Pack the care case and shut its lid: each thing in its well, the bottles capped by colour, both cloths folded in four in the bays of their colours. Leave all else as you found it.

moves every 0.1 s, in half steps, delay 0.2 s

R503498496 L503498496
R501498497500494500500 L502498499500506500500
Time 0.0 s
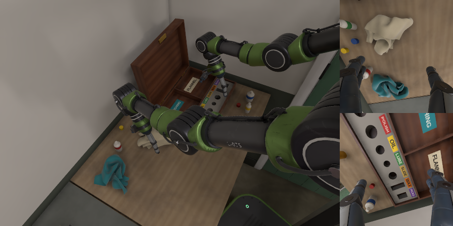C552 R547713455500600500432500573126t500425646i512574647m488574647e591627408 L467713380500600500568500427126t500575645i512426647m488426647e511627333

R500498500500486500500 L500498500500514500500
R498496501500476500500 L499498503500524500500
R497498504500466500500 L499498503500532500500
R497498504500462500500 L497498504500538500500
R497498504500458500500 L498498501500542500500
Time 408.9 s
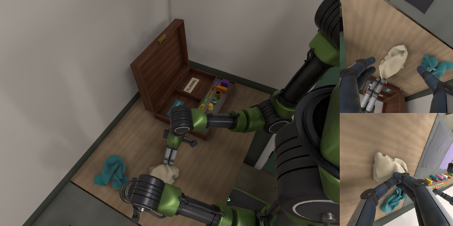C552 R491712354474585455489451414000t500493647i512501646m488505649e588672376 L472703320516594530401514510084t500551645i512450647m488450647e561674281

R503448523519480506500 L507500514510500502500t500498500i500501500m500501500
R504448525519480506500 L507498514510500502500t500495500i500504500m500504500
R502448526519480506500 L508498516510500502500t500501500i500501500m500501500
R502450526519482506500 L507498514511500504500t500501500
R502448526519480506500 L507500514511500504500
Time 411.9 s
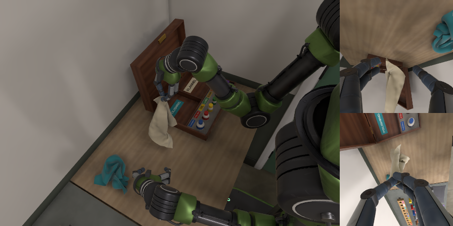C552 R490654390484599500575512435000t500494647i512501646m488505648e569666378 L478703339509573568401500513070t500544645i512458647m488457647e574671278

hold
hold
hold
hold
hold
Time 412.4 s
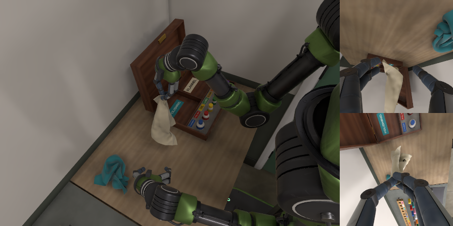C552 R490653390484599501576513436000t500494647i512501646m488505648e568666379 L479704340509572569401499513070t500544645i512458647m488457647e575671278

hold
hold
hold
hold
hold
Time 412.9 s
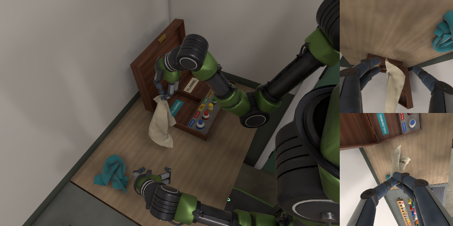C552 R490653390484599501576513436000t500494647i512501646m488505648e568666379 L479704340509572569401499513070t500544645i512458647m488457647e575671278

hold
hold
hold
hold
hold
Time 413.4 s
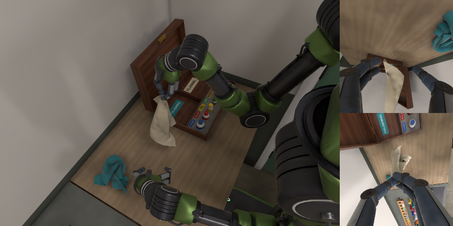C552 R490653390484599501576513436000t500494647i512501646m488505648e568666379 L479704340509572569401499513070t500544645i512458647m488457647e575671278

hold
hold
hold
hold
hold
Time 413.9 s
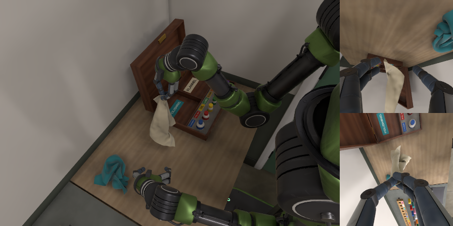C552 R490653390484599501576513436000t500494647i512501646m488505648e568666379 L479704340509572569401499513070t500544645i512458647m488457647e575671278

hold
hold
hold
hold
hold
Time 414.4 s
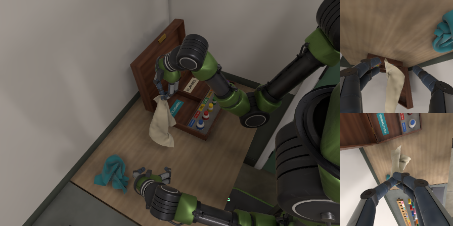C552 R490653390484599501576513436000t500494647i512501646m488505648e568666379 L479704340509572569401499513070t500544645i512458647m488457647e575671278

hold
hold
hold
hold
hold
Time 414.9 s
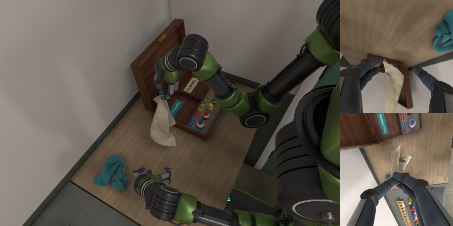C552 R490653390484599501576513436000t500494647i512501646m488505648e568666379 L479704340509572569401499513070t500544645i512458647m488457647e575671278

hold
hold
hold
hold
hold
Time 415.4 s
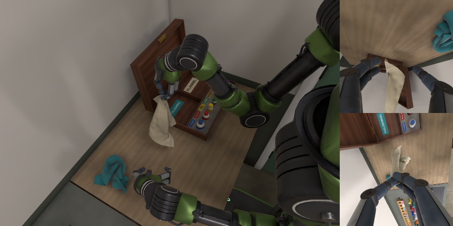C552 R490653390484599501576513436000t500494647i512501646m488505648e568666379 L479704340509572569401499513070t500544645i512458647m488457647e575671278

L503494505504496494500t500494500i500506500m500506500
R504498500 L502490513509492487500t500488500i500512500m500512500
L502484517516488479500t500488500m500512500
R505498497 L502482521520486472500t500497500i500503500m500503500
L500478522522484469500t500498500i500502500m500502500
R505498497 L501476524522482469500t500497500i500502500m500502500
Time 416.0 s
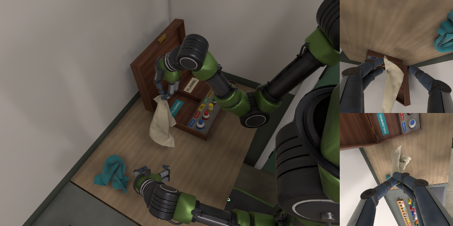C552 R490653390484599501576513436000t500494647i512501646m488505648e568666379 L479702341511568572401506509051t500534645i512467647m488466647e573671278

L498474523522482469500t500493499i500505499m500505499
R506498499 L497474521522482469500t500499500i500501500m500501500
L495474521521482470500t500501500i500501500m500501500
L494474519520482468500
R505500497 L492474520520482468500
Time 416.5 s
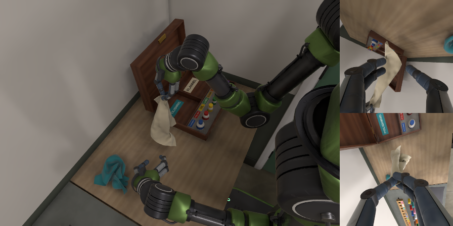C552 R491653390484599501576513436000t500494647i512501646m488505648e569666378 L478697347515552584404528499042t500529645i512470646m488470646e570672279

L491474518520482468500
L488474517520482468500
R504498500 L487474515520482468500
R506498499 L485474514517480467500
L484476513517480467500
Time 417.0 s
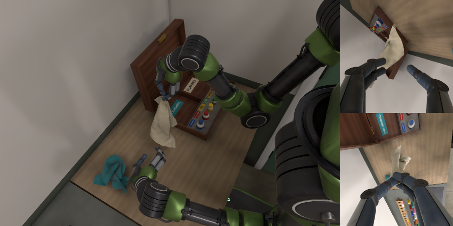C552 R491653389484599501576513436000t500494647i512501646m488505648e569666378 L476691351513536593414551493044t500531645i512470646m488470646e567673280

L483478511517480467500
R504498500 L482478509517482467500
R505498497 L479478508515482468500
L478478509515482468500
L478480509514480466500
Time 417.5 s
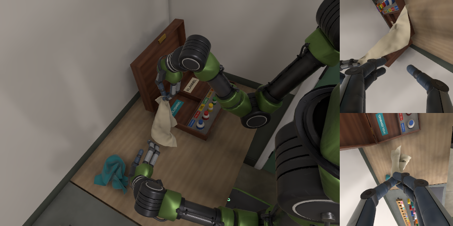C552 R491653389484599501576513436000t500494647i512501646m488505648e569666378 L472686354506520598432572489044t500531645i512470646m488470646e564673280

R504500500 L479482506514480466500
R506500499 L476482505514480466500
L475482504513480464500
L473484504513480464500
R504498498 L474486502513480464500
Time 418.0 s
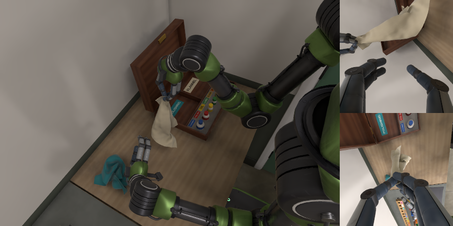C552 R492653389484599501576513436000t500494647i512501646m488505648e570666378 L466682355497510599452587489044t500531645i512470646m488470646e560674281

R505498497 L474488502513480464500
L473488500512480465500
R506498499 L473490500512478465500
L473492500511478463500
R506498499 L472494498511478463500
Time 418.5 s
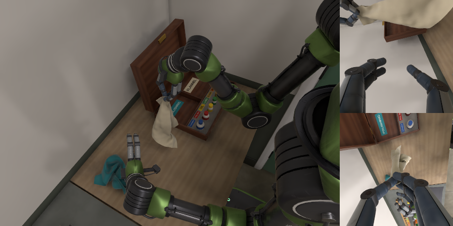C552 R492653388484599501576513436000t500494647i512501646m488505648e570667378 L459679356481502598481598494044t500531645i512470646m488470646e556674282

L472494498509480464500
L473498496509480464500
R504498498 L473500496509480464500
R505498497 L473502496507478465500
L473504496506478463500
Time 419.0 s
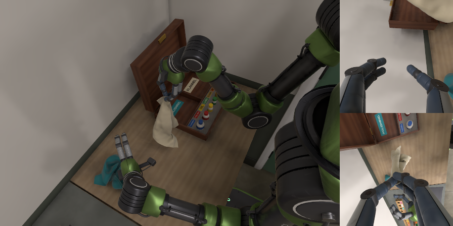C552 R493653388484599501576513436000t500494647i512501646m488505648e570667378 L452678355466502594509600501044t500531645i512470646m488470646e552674283

R506500499 L475506495506480463500
R506500499 L475510495506480463500
L476512496506480463500
L476514496504480464500
R504498498 L476516496504480462500
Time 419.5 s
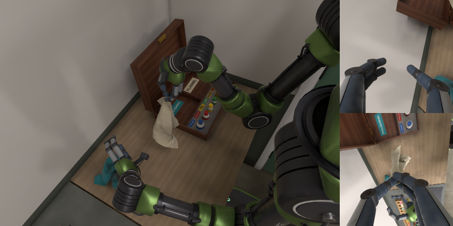C552 R493653388484599501576513436000t500494647i512501646m488505648e571667378 L446679354454508589533594509044t500531645i512470646m488470646e548674284

R506498499 L476518496504480462500
L477522498504480462500
R506500499 L480522501503480465500
L487514502501486475500
L496506500
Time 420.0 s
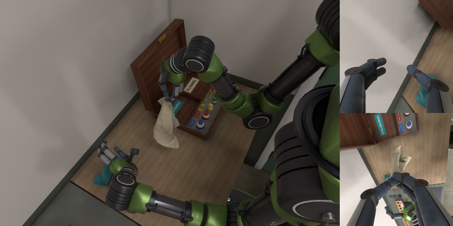C552 R494653388484599501576513436000t500494647i512501646m488505648e571667378 L440683353445519581556581518044t500531645i512470646m488470646e543674285

hold
hold
hold
L500500500500498500500
L494508501501494488500
R504498498 L487518502501488475500
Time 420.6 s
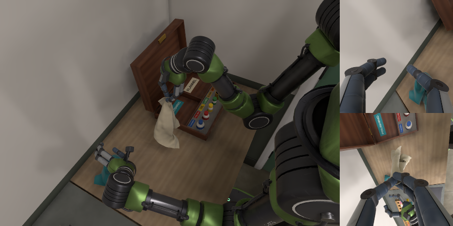C552 R494653388484599501576513436000t500494647i512501646m488505648e571667378 L437686353442527577565572524044t500531645i512470646m488470646e541673286

L484526504501482466500
R504498498 L482528504499480462500
R504498500 L484532504499480462500
R506498499 L485530505499480462500
L487532506499480462500
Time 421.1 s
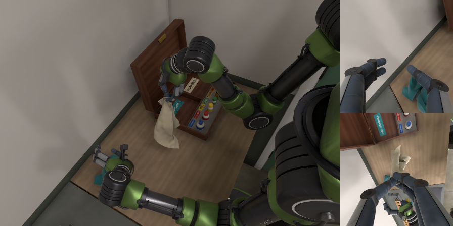C552 R494653387484599501576513436000t500494647i512501646m488505648e571667378 L435691353441537572574560530044t500531645i512470646m488470646e538673287

R506500499 L488532508498482461500
R506500499 L490532507496482462500
R505500497 L491532509496482462500
L494534510495480462500
R505498497 L496532511495480462500
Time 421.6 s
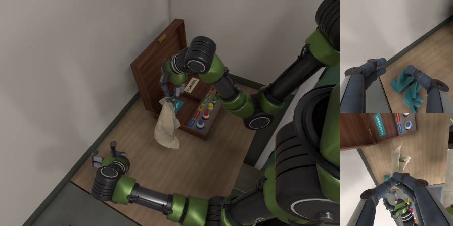C552 R495653387484599501576513436000t500494647i512501646m488505648e572667377 L431698354444554563583537541044t500531645i512470646m488470646e531671289

R506498499 L498532510494482461500
L501530511494482461500
L504530512494482461500
R504498500 L506528513492482462500
R506498499 L506524513492482462500
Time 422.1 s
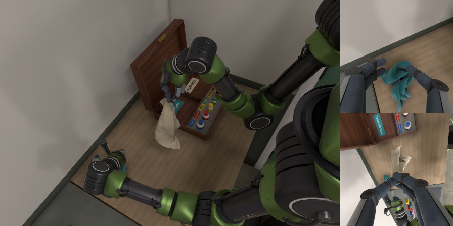C552 R495653387484599501576513436000t500494647i512501646m488505648e572667377 L430706356455572553584514552044t500531645i512470646m488470646e523669292

L508522512490482462500
R506500499 L511520513490482462500
L515518513490484462500
R506498499 L515514513490484462500
L517514512488484462500
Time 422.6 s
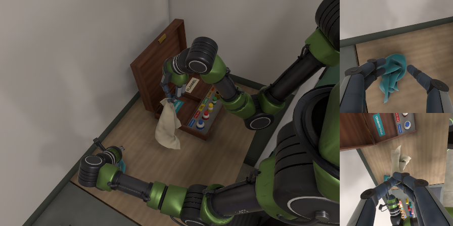C552 R496653386484599501576513436000t500494647i512501646m488505648e572667377 L432713359471586542577494563044t500531645i512470646m488470646e516666296

R505498497 L520510513488482462500
L521508512486482462500
L523506511487484464500
R506498499 L525502510487484464500
L526500512487484464500
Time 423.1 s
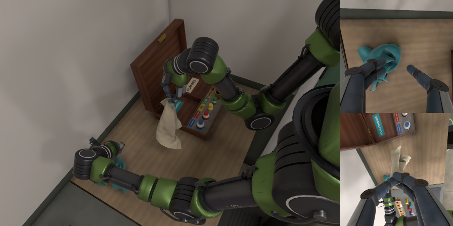C552 R496653386484599501576513436000t500494647i512501646m488505648e573668377 L436716361493595532564480574044t500531645i512470646m488470646e509662300

L526496512485484465500
L527494513485486465500
R506500499 L529490513485486465500
L529488513483486466500
L530484510482486464500
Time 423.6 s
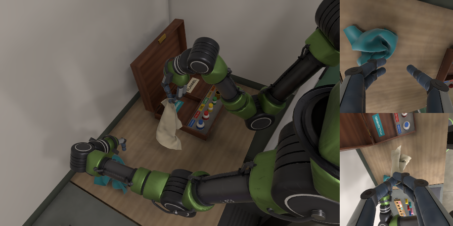C552 R497653386484599501576513436000t500494647i512501646m488505648e573668377 L441716363516596522549473583044t500531645i512470646m488470646e503658304

R505498497 L530482510482486464500
R505498497 L530480512482486464500
R505498497 L530478514481486467500
R505498497 L530476514481486467500
L530472514479486468500
